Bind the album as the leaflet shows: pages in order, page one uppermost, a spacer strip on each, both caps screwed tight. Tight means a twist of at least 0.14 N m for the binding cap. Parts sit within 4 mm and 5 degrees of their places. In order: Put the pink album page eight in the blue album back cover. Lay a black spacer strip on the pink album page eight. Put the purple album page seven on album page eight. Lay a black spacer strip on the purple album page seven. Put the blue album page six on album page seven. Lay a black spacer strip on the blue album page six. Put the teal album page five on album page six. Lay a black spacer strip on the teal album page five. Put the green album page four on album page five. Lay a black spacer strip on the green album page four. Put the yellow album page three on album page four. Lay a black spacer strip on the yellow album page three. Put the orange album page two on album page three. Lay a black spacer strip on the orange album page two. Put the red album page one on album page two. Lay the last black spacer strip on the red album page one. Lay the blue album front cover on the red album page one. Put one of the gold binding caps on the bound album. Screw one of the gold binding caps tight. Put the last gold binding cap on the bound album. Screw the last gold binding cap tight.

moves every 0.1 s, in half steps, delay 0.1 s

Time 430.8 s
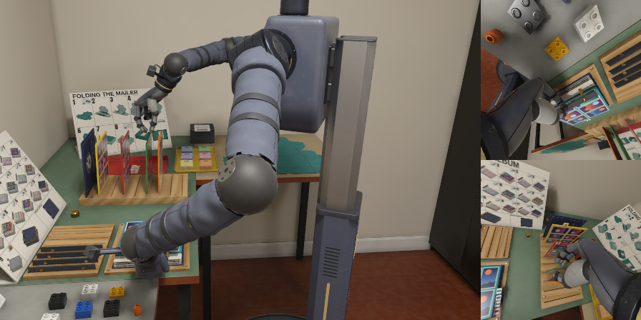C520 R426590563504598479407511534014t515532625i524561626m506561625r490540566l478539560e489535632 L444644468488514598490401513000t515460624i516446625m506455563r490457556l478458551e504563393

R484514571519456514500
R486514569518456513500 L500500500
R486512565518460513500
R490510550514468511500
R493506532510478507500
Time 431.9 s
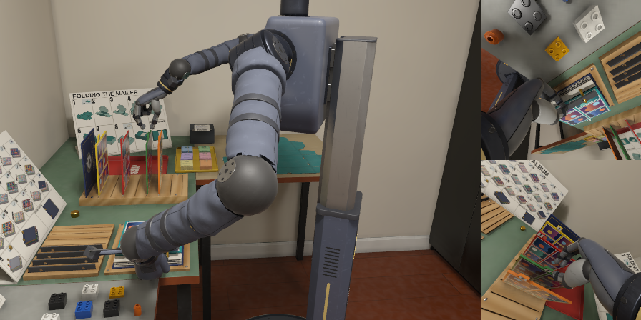C520 R420595585494600500401494488014t515532625i524561626m506561625r490540566l478539560e505532644 L444644468488514598490401513000t515460624i516446625m506455563r490457556l478458551e504563393

R503538500 L498504499493500500500
R501544498 L500504500490500500500t502492498
R500540500e496516495 L499504502488500499500
R500534500e496514495 L500504503488500499500
R501530498e498516496 L502504501490500500500
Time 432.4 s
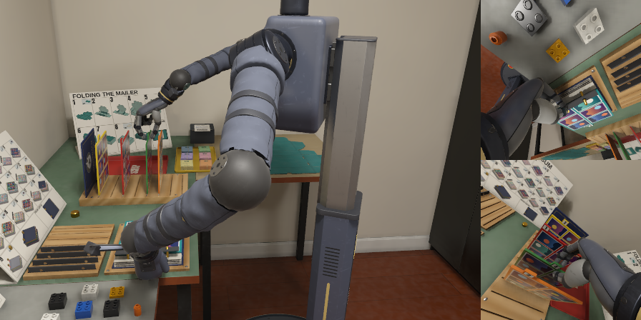C520 R421605585494600500401494488014t515532625i524561626m506561625r490540566l478539560e504536643 L443645468488522597489403521000t515460624i516446625m506455563r490457556l478458551e501561392

R501518498e498508499 L502504501491498498500
L498502499491498498500
R500500500
L500500500
hold
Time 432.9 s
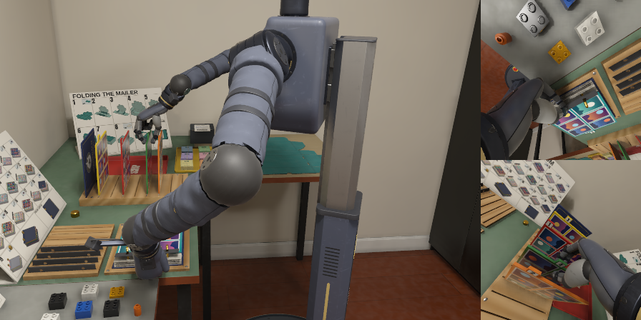C520 R421608585494600500401494488014t515532625i524561626m506561625r490540566l478539560e504538642 L443647468487529595488404527000t515460624i516446625m506455563r490457556l478458551e497559391

hold
Rt500505500i500495500m500496500 Lt501495498i501506498
Ri500494500m500495500 Lt500498499i500502499
Rt500505500i500493500m500495500 Lt500501500i500499500
Rt500505500i499493500m500495500 L500500500t500502500i500498500
Rt500505500m500495500 Lt500503500i499497500
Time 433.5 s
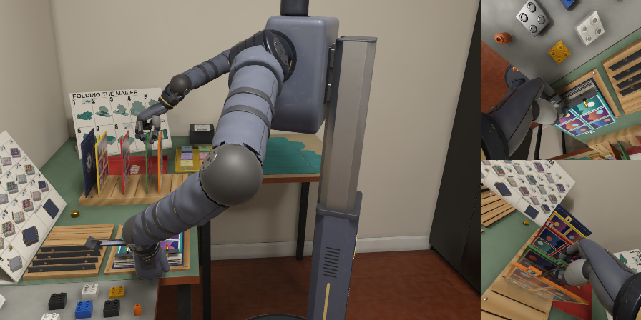C520 R421608585494600500401494488004t515537625i524555626m506556625r490540566l478539560e504538642 L443647468487529595488404527000t515461624i516445625m506455563r490457556l478458551e497559391

Rt500502499m500499499
R500500500t500508497i499495498m500498498r500500499l501501499
Rt501514495i498493497m499496497r500500497l501501497 Li499497500
Rt501516494i498492496m499494497
Rr500500497l501500497 Li499496501
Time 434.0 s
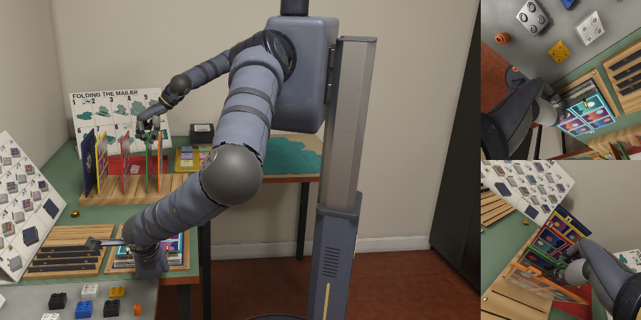C520 R421608585494600500401494488001t515538625i524553626m506554625r490540564l479540558e504538642 L443647468487528595488404527000t515463624i516444624m507455563r490457556l478458551e497559391

Ri498490496r500500497 L501500496i499496501
Rl500500498 L500498483i499495501
R500496500r500500497l500500498 L501496468500504503500
R500478500500498500500 L492482467499518514500t500501500i500499501m500501502r500501501l500501501
R500458497t502515495r500501497l500501498 L480466473498534526500i500502500m500500502r500501502
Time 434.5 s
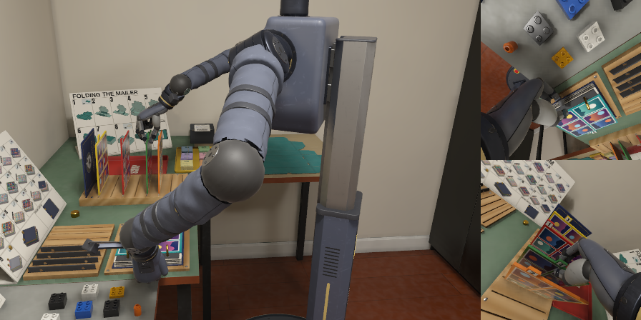C520 R421607585494600500401494488000t515538624i524553626m506554625r490540560l479540554e504538642 L443646463489528595491404527001t515463624i515440625m507455563r490457556l478458551e498557390

R500438487499500494500 L470456483498544533500m500501504r500502506l501502505
R500430467501502488500 L466456489498548536500m500501507r500501504l501501504
R502448427502504491500r499501499l500501498e452468471 L463460492498550539500r500501507l501501506
R504474391501506496500e433488452 L462468494498552539500m500499504l500501504
R503490375500508500500e422506434 L464476495497550538500m500500502r500501503l500501504
